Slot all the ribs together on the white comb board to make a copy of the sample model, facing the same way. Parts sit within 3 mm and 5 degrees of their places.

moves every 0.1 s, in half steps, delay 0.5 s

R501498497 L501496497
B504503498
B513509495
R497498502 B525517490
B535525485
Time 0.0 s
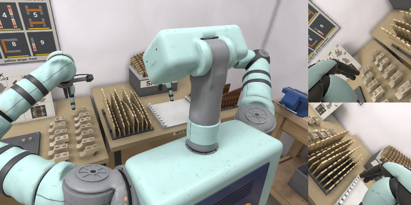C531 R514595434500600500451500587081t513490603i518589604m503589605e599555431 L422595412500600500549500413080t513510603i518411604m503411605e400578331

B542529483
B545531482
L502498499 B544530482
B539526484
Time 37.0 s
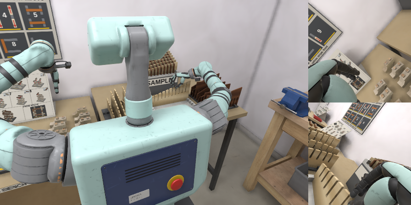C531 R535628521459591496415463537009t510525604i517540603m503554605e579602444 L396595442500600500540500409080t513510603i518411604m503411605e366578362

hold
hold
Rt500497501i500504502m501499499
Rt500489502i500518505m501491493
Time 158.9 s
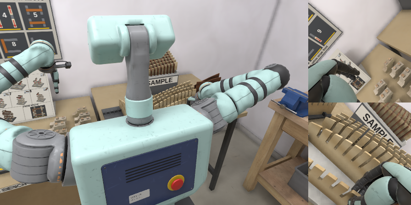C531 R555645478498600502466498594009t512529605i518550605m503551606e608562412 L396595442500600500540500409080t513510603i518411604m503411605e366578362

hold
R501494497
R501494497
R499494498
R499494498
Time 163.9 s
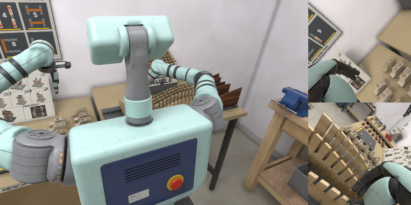C531 R484637492497600499406496465013t513526604i518552605m503552605e559588453 L396595442500600500540500409080t513510603i518411604m503411605e366578362

R501508497
R499506498
R501506497
R502506496
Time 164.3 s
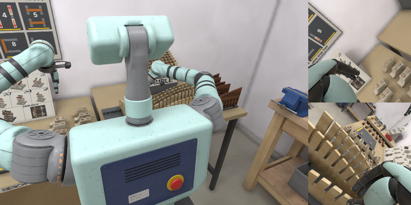C531 R484639492496600499406496465013t513526604i518552605m503552605e559588453 L396595442500600500540500409080t513510603i518411604m503411605e366578362

R502506496
R501504497
hold
hold
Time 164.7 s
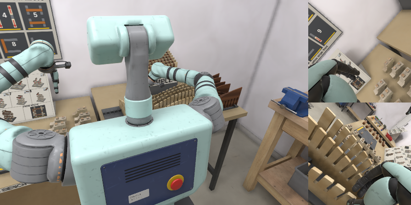C531 R484641492496600499406496465013t513526604i518552605m503552605e559589453 L396595442500600500540500409080t513510603i518411604m503411605e366578362

hold
Rt500505500i500495500m500494500
hold
Ri500495500m500494500
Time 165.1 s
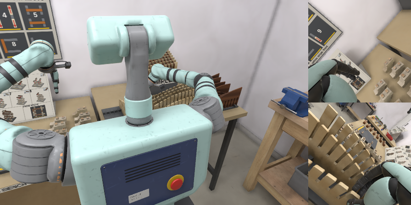C531 R484643492496600499406496465013t513526604i518552605m503552605e559590453 L396595442500600500540500409080t513510603i518411604m503411605e366578362

Rt500505500i500494500m500494500
Rt500499500i500495500m500499499
Rt500502499i500498499m501498499
Rt501507498i500497498m501498498
Rt501511497i500497498m500497499
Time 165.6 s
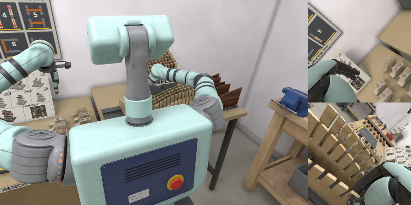C531 R484643492496600499406496465006t513530604i518548605m503547606e559590453 L396595442500600500540500409080t513510603i518411604m503411605e366578362

Rt501510497m500497499
Rt501507498
hold
hold
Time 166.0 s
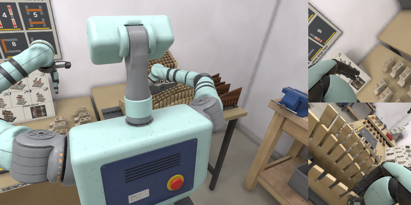C531 R484643492496600499406496465004t512529605i518545606m503545605e559590453 L396595442500600500540500409080t513510603i518411604m503411605e366578362

R501494497i499495498
R501490497
R502484499
R502478499
R501474497
R501468497
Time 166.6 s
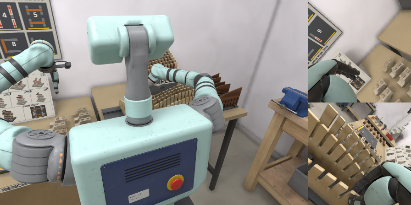C531 R484643492496600499406496465002t513531604i518546605m503546606e559590453 L396595442500600500540500409080t513510603i518411604m503411605e366578362

R502462496500502500500
R507460496500504500500
R511460496500506500500t500508497
R511464496500508500500
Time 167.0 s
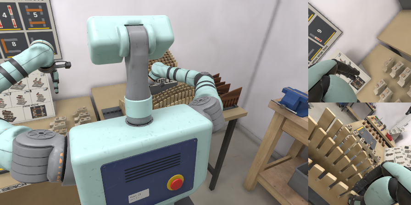C531 R485640492496600499406496465002t513531605i517545605m503546606e559589453 L396595442500600500540500409080t513510603i518411604m503411605e366578362

R511470496500508500500
R510474497500506500500
R508480498500504500500
R505484497500504500500
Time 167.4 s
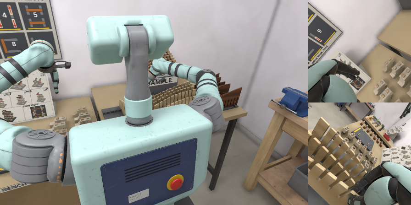C531 R486632492496600499406496467002t513531605i517546605m503545606e561585453 L396595442500600500540500409080t513510603i518411604m503411605e366578362

hold
hold
hold
R503492498
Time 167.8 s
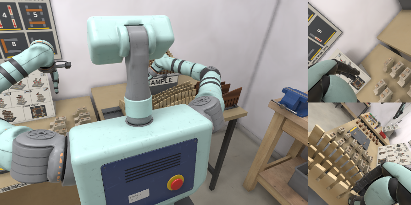C531 R488626492496600500404496472002t513531604i517546605m503545606e565582452 L396595442500600500540500409080t513510603i518411604m503411605e366578362

R507486496500502500500
R509482495502506499500e508484498
R511478496502508499500
R516474496500510500500
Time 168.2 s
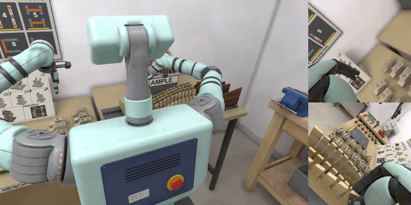C531 R488625492496600500404496474002t513531604i517546605m503545606e566581452 L396595442500600500540500409080t513510603i518411604m503411605e366578362

R519474494500512500500
R524476493500514500500
R528476493500516500500
R530476492500520500500
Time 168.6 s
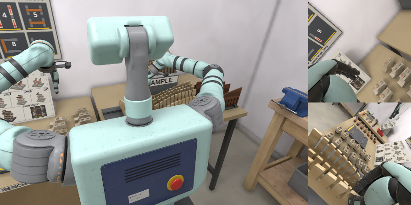C531 R490623491496600501403497476002t513531604i517546605m503545606e567579451 L396595442500600500540500409080t513510603i518411604m503411605e366578362

R533478493500522500500
R535478494500522500500
R538476494500524500500
R543476494500528500500
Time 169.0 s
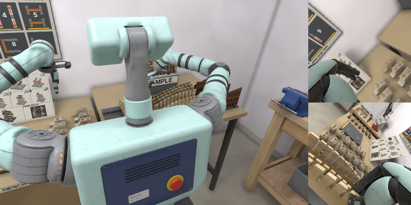C531 R494618491496600501401497486002t513531604i517546605m503545606e573575449 L396595442500600500540500409080t513510603i518411604m503411605e366578362

R545476495500530500500
R544476493502530499500
R546478492502530499500
R546480492500528500500
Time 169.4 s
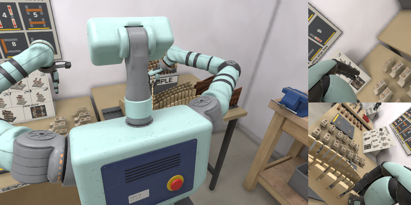C531 R502614490497600502400496503002t513531604i517546605m503545606e581571444 L396595442500600500540500409080t513510603i518411604m503411605e366578362

R543482491500528500500
R543486491500530500500
R544488493500530500500
R544490493502530499500
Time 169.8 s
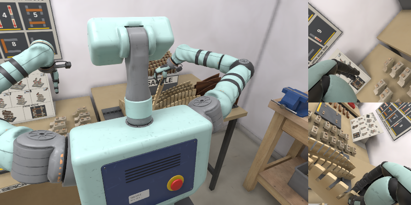C531 R512609489497600504404497526002t513531604i517546605m503545606e590567436 L396595442500600500540500409080t513510603i518411604m503411605e366578362

R542492492502530499500
R543496491502530499500
R546500492500530500500
R548506491500530500500
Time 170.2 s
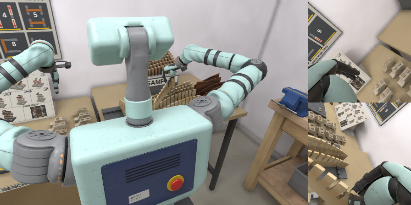C531 R522606488498600505412496548002t513531604i517546605m503545606e598564428 L396595442500600500540500409080t513510603i518411604m503411605e366578362

R547510489501528497500
R545514490501528497500
R543520491500528500500
R539532492500526500500
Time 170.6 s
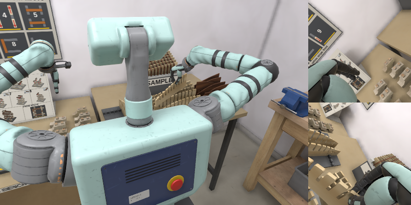C531 R532606486499600506426495567002t513531604i517546605m503545606e603561420 L396595442500600500540500409080t513510603i518411604m503411605e366578362

R533544493502522499500
R523550496502516499500
R514550497500512500500
R510548497500508500500
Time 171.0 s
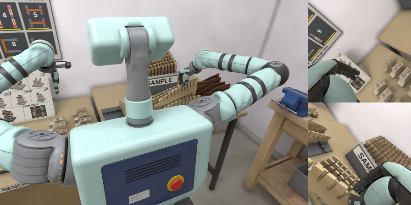C531 R542609485501600506442496582002t513531604i517546605m503545606e607560412 L396595442500600500540500409080t513510603i518411604m503411605e366578362

R508542498500506500500
R507534496500504500500
R507526496502504499500
R504520495
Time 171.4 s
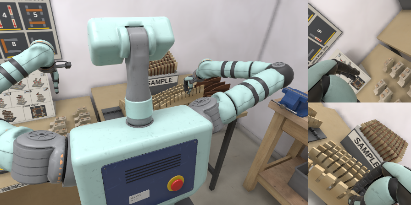C531 R549620484502600507455495589002t513531604i517546605m503545606e609559409 L396595442500600500540500409080t513510603i518411604m503411605e366578362

R502516496500502500500
R502510496
R502504496
hold
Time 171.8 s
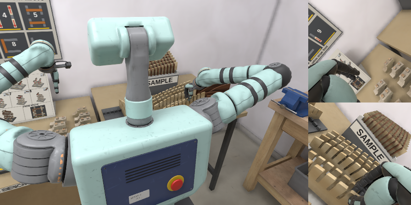C531 R551629484502600506459495591002t513531604i517546605m503545606e608561410 L396595442500600500540500409080t513510603i518411604m503411605e366578362

R499496498
hold
hold
hold
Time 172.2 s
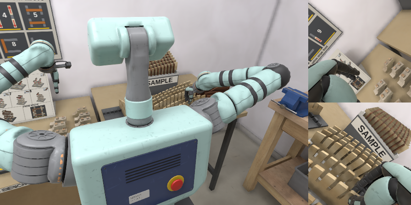C531 R552633484503600506461495592002t513531604i517546605m503545606e608561411 L396595442500600500540500409080t513510603i518411604m503411605e366578362

R499496498502502499500
R498496497
R498496497503500501500
R498494497
R498496497501500502500
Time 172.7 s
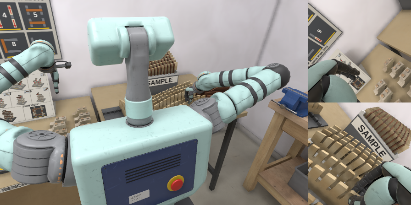C531 R552633484503600506461495592002t513531604i517546605m503545606e608561411 L396595442500600500540500409080t513510603i518411604m503411605e366578362

R498496497
hold
hold
hold
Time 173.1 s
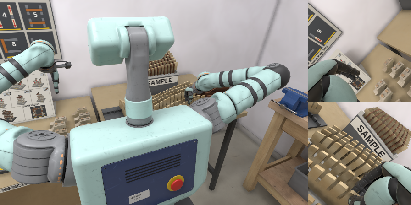C531 R551633484503600508461494592002t513531604i517546605m503545606e608561411 L396595442500600500540500409080t513510603i518411604m503411605e366578362

R501498497503500501500
R500498496
R500498496
hold
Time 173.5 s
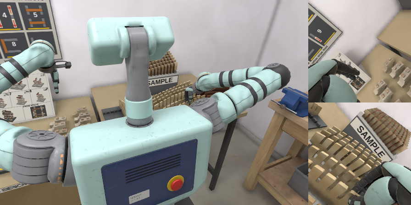C531 R551633484502600508462493592002t513531604i517546605m503545606e608561411 L396595442500600500540500409080t513510603i518411604m503411605e366578362

R499498498
hold
R498498497
R501500497
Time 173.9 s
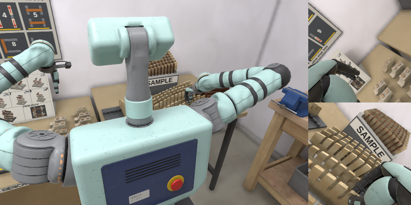C531 R551633483502600509462492592002t513531604i517546605m503545606e608561411 L396595442500600500540500409080t513510603i518411604m503411605e366578362

R501502497
R498504497
R498504497
R501502497
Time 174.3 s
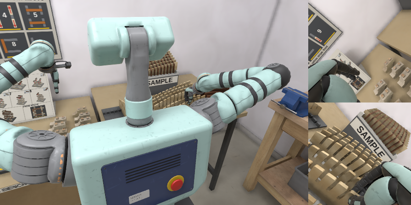C531 R551634483502600509462492592002t513531604i517546605m503545606e608561411 L396595442500600500540500409080t513510603i518411604m503411605e366578362

R501502497
R499502498
R499502498
R501504497
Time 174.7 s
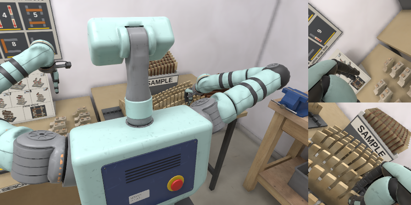C531 R551635483502600509462492592002t513531604i517546605m503545606e608562411 L396595442500600500540500409080t513510603i518411604m503411605e366578362

R500504496
R498502497
R499500498
hold
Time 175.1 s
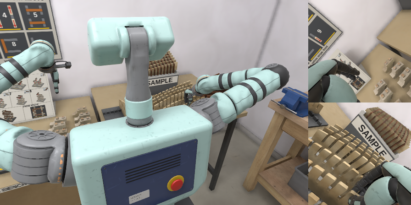C531 R551636483502600509462492592002t513531604i517546605m503545606e608562412 L396595442500600500540500409080t513510603i518411604m503411605e366578362

hold
hold
hold
hold
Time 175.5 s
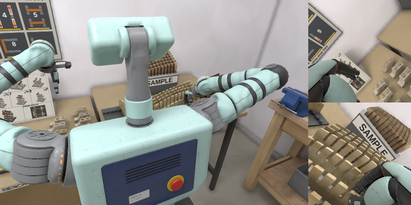C531 R551638483502600509462492592002t513531604i517546605m503545606e608562412 L396595442500600500540500409080t513510603i518411604m503411605e366578362

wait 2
R498498497501500502500
R499500498
R502500499
R501500497499500503500
R501500497
R502500499499500503500
R502500499
R502500496499500503500
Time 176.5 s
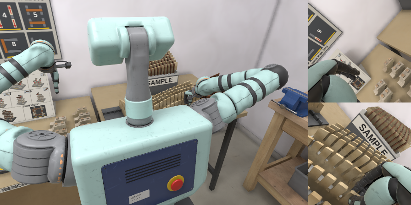C531 R551638483501600509462492592002t513531604i517546605m503545606e608563413 L396595442500600500540500409080t513510603i518411604m503411605e366578362

R502500496
R502500499
R502500499499500503500
hold
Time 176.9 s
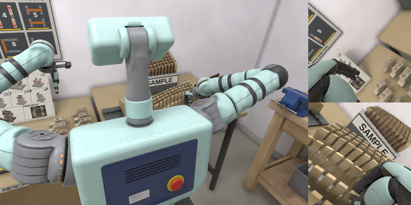C531 R551639484499600509462492592002t513531604i517546605m503545606e608563413 L396595442500600500540500409080t513510603i518411604m503411605e366578362

R501498497498500501500
R499500498499500503500
R499500498
R501500497499500503500
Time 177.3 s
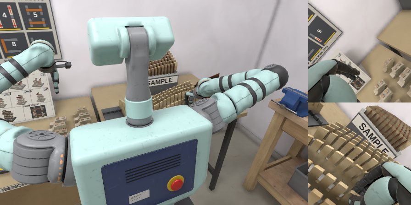C531 R552640484498600508462491592002t513531604i517546605m503545606e608563413 L396595442500600500540500409080t513510603i518411604m503411605e366578362

R502500499
hold
R502500499499500503500
hold
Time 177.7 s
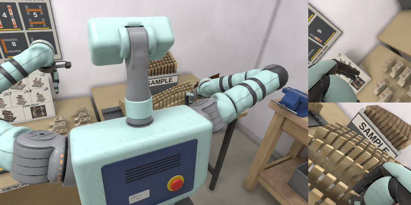C531 R552641484496600507462492592002t513531604i517546605m503545606e608563413 L396595442500600500540500409080t513510603i518411604m503411605e366578362

R501500497
hold
hold
Rt500506498i500497499
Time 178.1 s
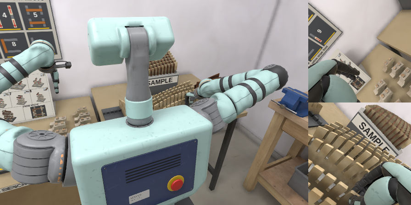C531 R552641484494600507462492592002t513531604i517546605m503545606e608563413 L396595442500600500540500409080t513510603i518411604m503411605e366578362

Rt500502500i500499500m500499500
Rt500499500i500501500m500501500
Rt500499500i500501500m500502500
Rt500498500i500502500m500502500
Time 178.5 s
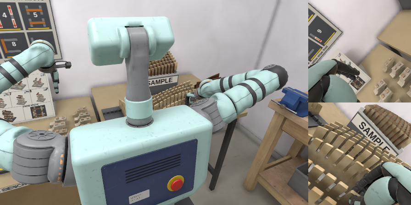C531 R552642484493600506462492592002t513531604i517546605m503545606e608563413 L396595442500600500540500409080t513510603i518411604m503411605e366578362

Rt500498500i500503500m500503500
Rt500496500i500504500m500504500
Rt500497500i500504500m500505500
Rt500499500
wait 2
R499496498m500500499
R499494498
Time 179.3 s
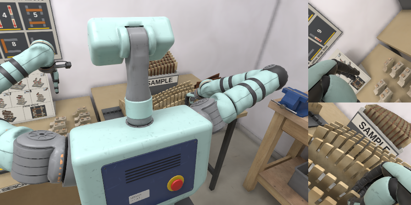C531 R552642484493600506462492592009t512528604i517549605m503549606e608563413 L396595442500600500540500409080t513510603i518411604m503411605e366578362

Rt500499500
R500494496
R500494496
R501494497
R501494497
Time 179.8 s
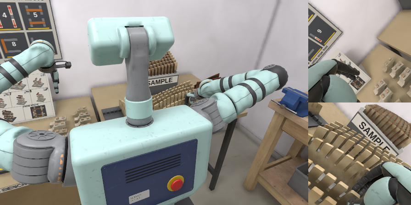C531 R552642484493600506462492592013t512527604i517552605m503553606e608563413 L396595442500600500540500409080t513510603i518411604m503411605e366578362

hold
hold
R499492498
R499486498
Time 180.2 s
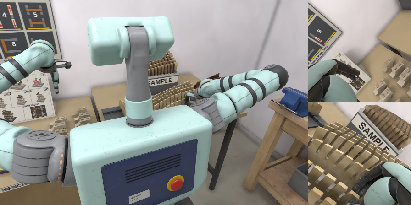C531 R552641484493600506462492592014t512526604i517552605m503552605e608563413 L396595442500600500540500409080t513510603i518411604m503411605e366578362

R501478497
R499472498
R497462499
R497454499
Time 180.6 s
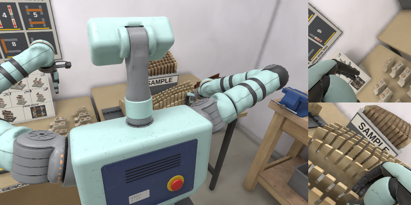C531 R552641484493600506462492592014t512526604i517552605m503552605e608563412 L396595442500600500540500409080t513510603i518411604m503411605e366578362

R496446498499500498500
R492438498496500498500
R487436498495498496500
R486436499496498493500
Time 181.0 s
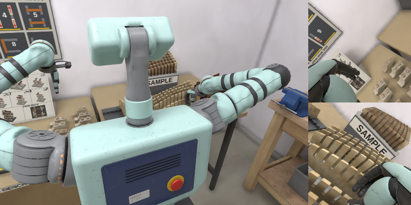C531 R552636484493600506462491592014t512526604i517552605m503552605e608562411 L396595442500600500540500409080t513510603i518411604m503411605e366578362

R486440496496498493500
R490448494495498496500
R493458495495498496500
R494470497
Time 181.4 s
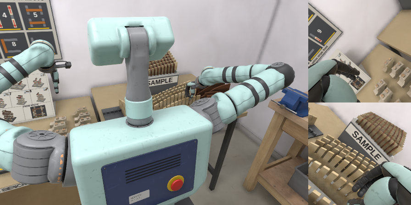C531 R551624484495600505462494592014t512526604i517552605m503552605e609559408 L396595442500600500540500409080t513510603i518411604m503411605e366578362

R495478499499500498500
R496484498499500498500
R498490497
hold
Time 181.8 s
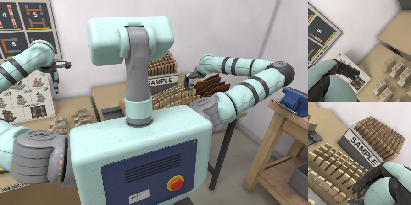C531 R549613484499600501460498592014t512526604i517552605m503552605e609558408 L396595442500600500540500409080t513510603i518411604m503411605e366578362

hold
hold
B500495500
B500485500
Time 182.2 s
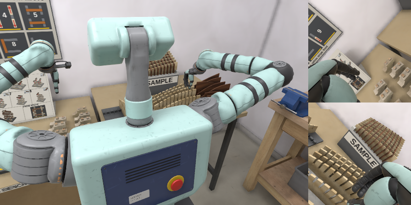C531 R548609483501600500460500592014t512526604i517552605m503552605e608558409 L396595442500600500540500409080t513510603i518411604m503411605e366578362

B500475500
B500465500
B500456500
B500449500
B500443500
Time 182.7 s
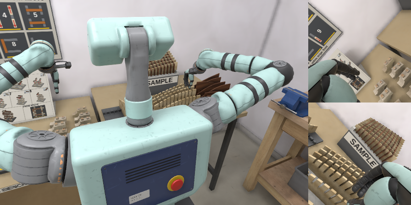C531 R548608484501600500460500592014t512526604i517552605m503552605e609558409 L397595442501600500540500409080t513510603i518411604m503411605e367578363

B500438500
B500436500
B500434500
B500434500
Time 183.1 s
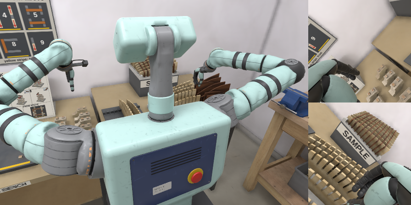C531 R565609491501600500460500592014t512526604i517552605m503552605e623558415 L413595449501600500540500409080t513510603i518411604m503411605e381578369

B500437500
B500441500
B500447500
B500453500
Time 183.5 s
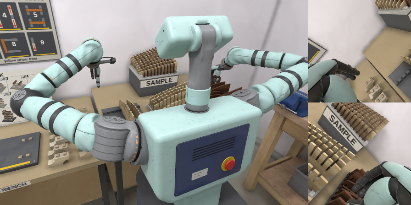C531 R590609502501600500460500592014t512526604i517552605m503552605e647558426 L438595460501600500540500409080t513510603i518411604m503411605e405578379

B500461500
B500471500
B500481499
B500492500
